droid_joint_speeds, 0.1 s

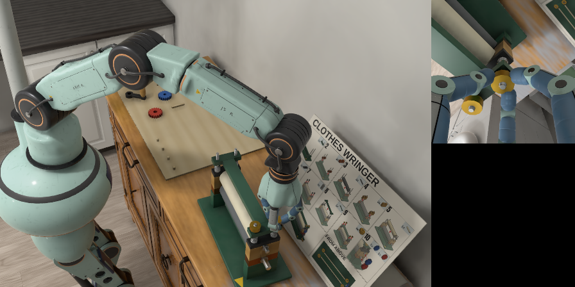R joints 54 48 59 3 72 24, 381 -523 214, 0 0 -100, 19 -98 0, 19, tips 0 -19 146, 16 8 145, -9 13 144. Torso joints 322. Base. Camera -50 -1070 1061, 33 67 -67, 90 -44 1

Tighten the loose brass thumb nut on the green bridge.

[0.00, 0.02, -0.03, 0.00, 0.01, 0.00, 0.84, 0.000, -0.025, 0.003, 0.029, 0.005, 0.002, -0.019, 0.012, 0.000, 0.000, 0.000, 0.000, 0.00]
